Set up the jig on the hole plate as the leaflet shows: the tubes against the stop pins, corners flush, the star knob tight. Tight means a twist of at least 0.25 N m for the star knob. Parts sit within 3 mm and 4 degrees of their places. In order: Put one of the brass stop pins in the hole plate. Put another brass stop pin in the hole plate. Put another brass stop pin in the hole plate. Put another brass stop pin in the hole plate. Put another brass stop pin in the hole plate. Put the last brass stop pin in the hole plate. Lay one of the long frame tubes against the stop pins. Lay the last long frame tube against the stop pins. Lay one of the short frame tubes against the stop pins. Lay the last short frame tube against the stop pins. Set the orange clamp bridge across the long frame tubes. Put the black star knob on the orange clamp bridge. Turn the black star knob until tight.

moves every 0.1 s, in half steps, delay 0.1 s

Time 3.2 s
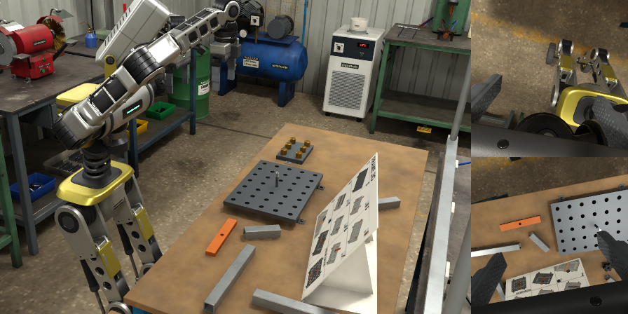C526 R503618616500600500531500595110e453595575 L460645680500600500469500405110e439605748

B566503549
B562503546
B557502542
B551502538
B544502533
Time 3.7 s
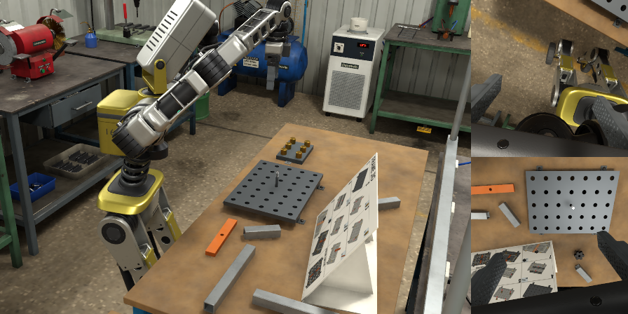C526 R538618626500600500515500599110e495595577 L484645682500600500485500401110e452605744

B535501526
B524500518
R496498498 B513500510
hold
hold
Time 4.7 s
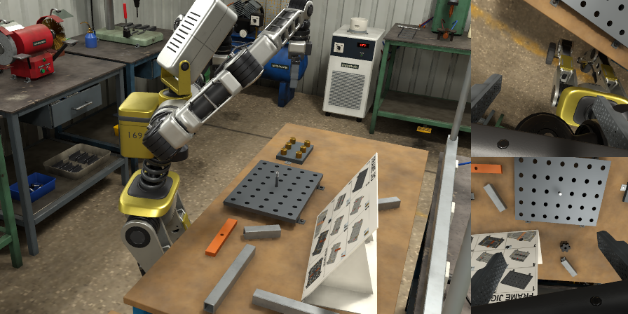C526 R549618630500600500509500600110e509595579 L492645683500600500491500400105e456605744

L500500500500500500460
L500500500500500500470
hold
hold
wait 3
L504498500498498500500
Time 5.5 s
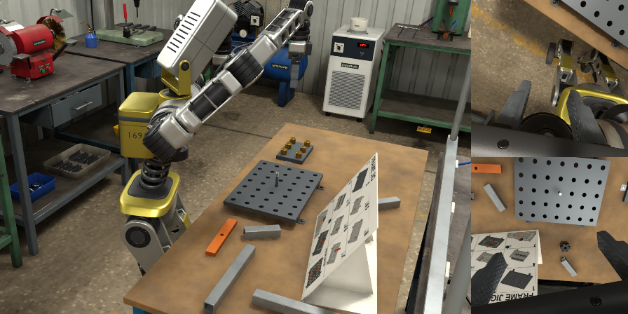C526 R549618630500600500509500600110e509595579 L492645683500600500491500400044e456605744

L510496503496494498500
L518496505492488498500
L526494509488482495500
L535490514486478495500e499524516
L541490518482472495500e499528516
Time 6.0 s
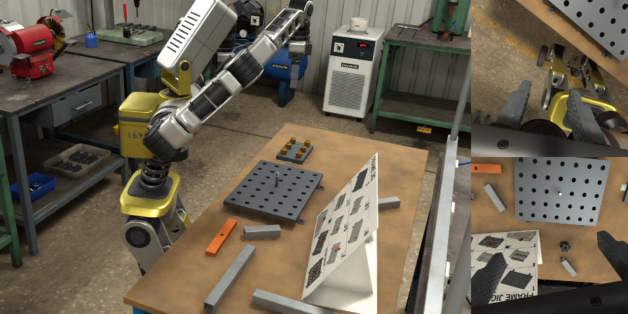C526 R549618630500600500509500600110e509595579 L498643685503600492504492400044e457609747

L549492521480468495500e505536520
L557494527478464495500e509544523
L562498533476460497500e513550523
L566504540476456501500e517552523
L572512544476454503500
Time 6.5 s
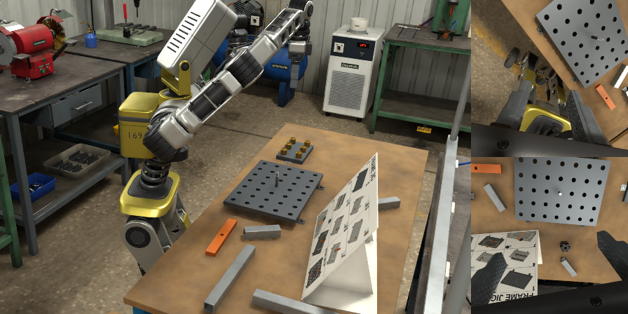C526 R549618630500600500509500600110e509595579 L513642693512596473537471412044e460621753

L578522546478452507500
L580534546477452511500e529556516
L582548545479452513500e539564514
L582560541483452515500e546560508
L580570534489454519500e550552505
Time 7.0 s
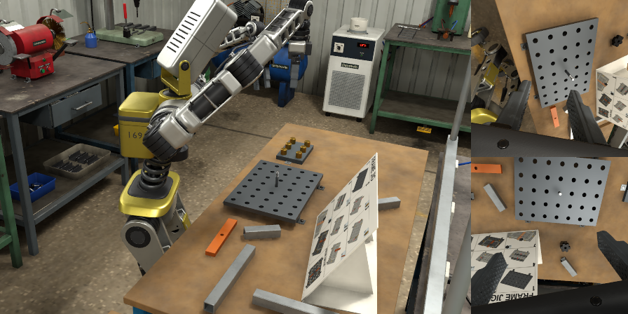C526 R549618630500600500509500600110e509595579 L533651704517591461571461441044e467634756

L579578528493456522500e554550499
L575586522497458524500e554548495
Re502500498 L569592516501460524500e557540491
L564592509505462522500e555532489
L558588505511466521500e557526485
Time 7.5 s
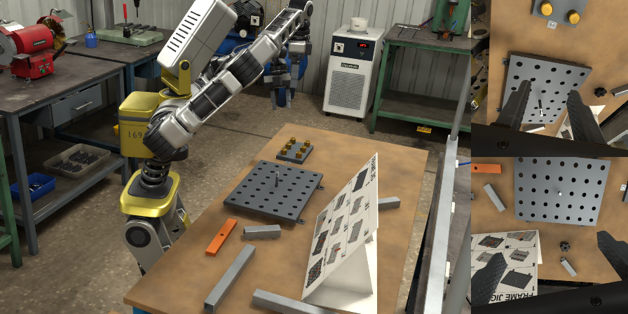C526 R549618630500600500509500600110e509595579 L554676710512592464596480479044e484649755

L552588503515470521500e557524481
L546582502517472517500e553522479
L540574502519476513500e549514479
L534566502521480511500e545508478
L530556504522482509500e539504480
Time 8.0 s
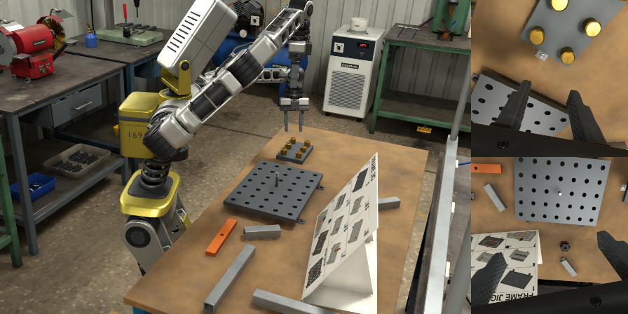C526 R549618630500600500509500600110e509595579 L566697711503598481600497501044e499654749

L526548503522484507500e537500480
L522538505520488503500e531504482
L518528505516490501500e521502487
L514522505512492501500e519496489
L510514505510496501500
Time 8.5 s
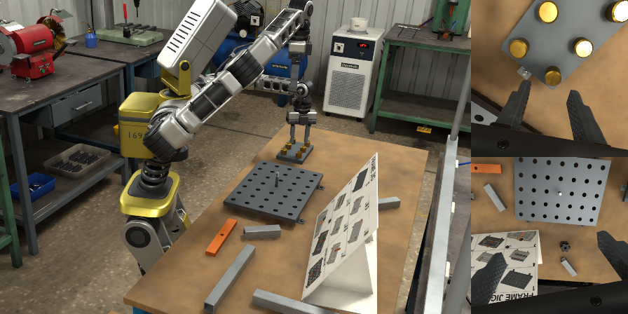C526 R549618630500600500509500600110e509595579 L572707712500600497599500512044e506654745

L506508502506498500500
hold
hold
hold
L500528498
L498556494
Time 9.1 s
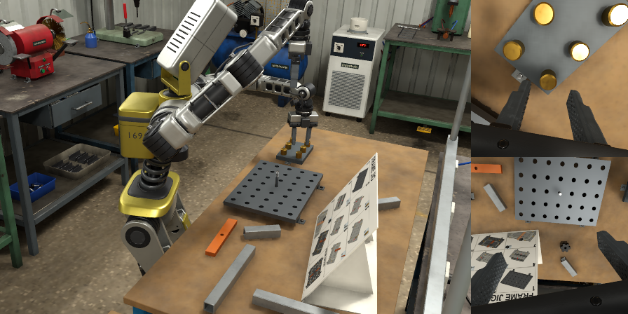C526 R549618630500600500509500600110e509595579 L573709712500600500599500513044e508655744

L498562496
L498552498
L498530500
L500510500
hold
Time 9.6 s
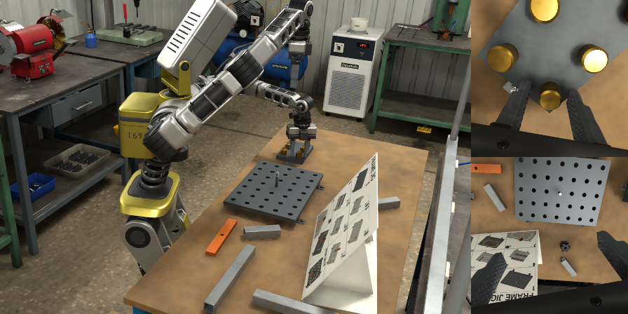C526 R549618630500600500509500600110e509595579 L572721712500600500599500513044e508658743

hold
L500500500500500500469
hold
hold
hold
L500494500
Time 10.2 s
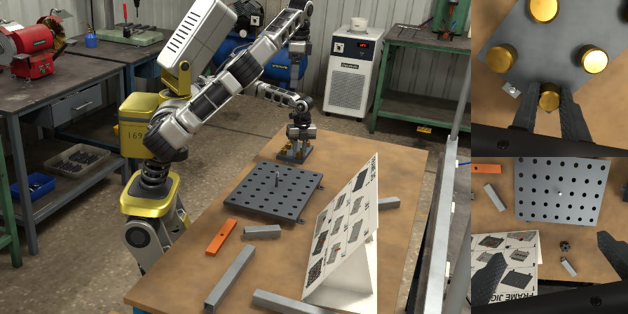C526 R549618630500600500509500600110e509595579 L572722712500600500599500513024e508658743

L500470500
L500442496
L501422478
L504420454
L508446418
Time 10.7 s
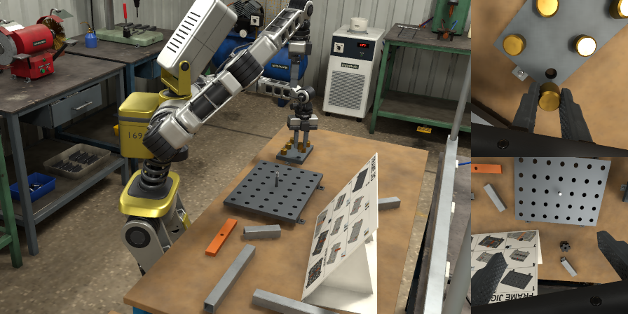C526 R549618630500600500509500600110e509595579 L573707707500600500599500513024e510655742

L510478390
L511492378
L509494378
L509496380
L511500380e554500425
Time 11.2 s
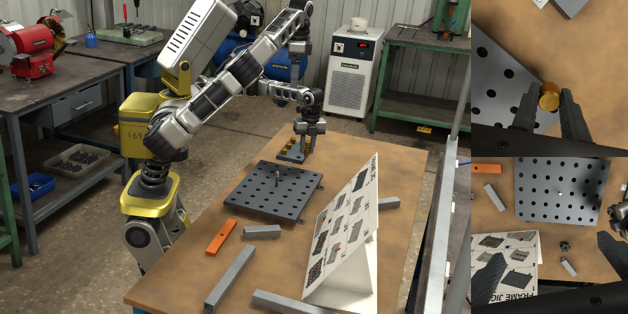C526 R549618630500600500509500600110e509595579 L575703675500600500599500513024e525656727

L510510390e546502426
L509522406e536510432
L505538442e518518457
L501546476e505520482
L500532496e498514498
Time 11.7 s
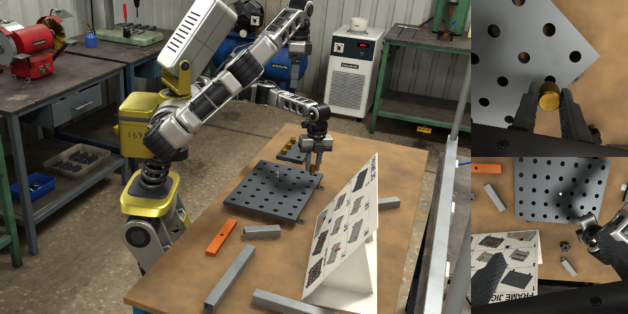C526 R549618630500600500509500600110e509595579 L577711655500600500599500513024e533659712

L500512500
hold
hold
hold
L500502502
L502508500
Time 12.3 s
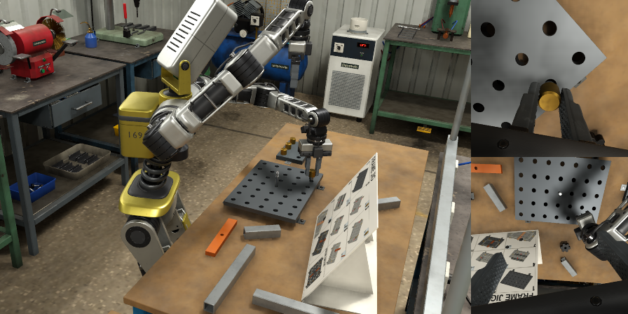C526 R549618630500600500509500600110e509595579 L577712655500600500599500513024e533660712

L502516500
L502518500
L500512500
hold
hold
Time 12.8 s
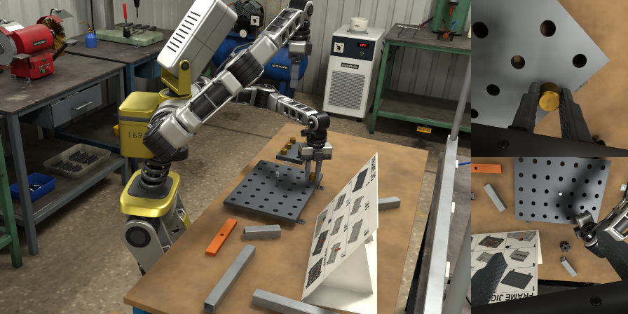C526 R549618630500600500509500600110e509595579 L577716655500600500599500513024e533661712

hold
L498506500
L498512500500500500516
L498510500
L500504500
hold
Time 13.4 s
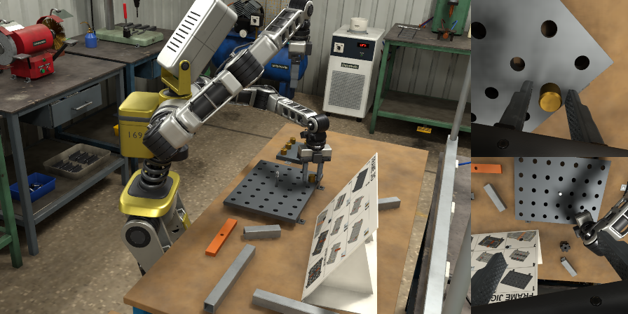C526 R549618630500600500509500600110e509595579 L577718655500600500599500513040e532662712

L500496500
L500472502
L497448510500500500504
L486450543
L476466581
L468486604
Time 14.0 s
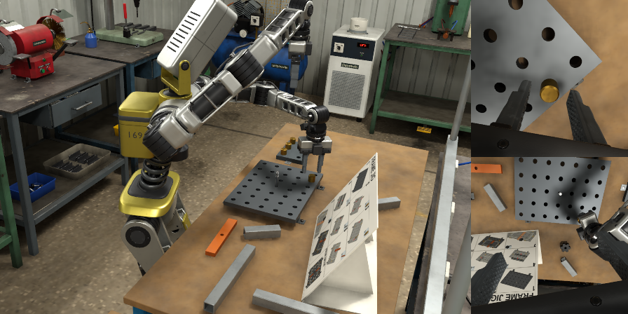C526 R549618630500600500509500600110e509595579 L575709662500600500599500513044e529658720

L464500610
L462506612
L464504614
L464504614
L466506612
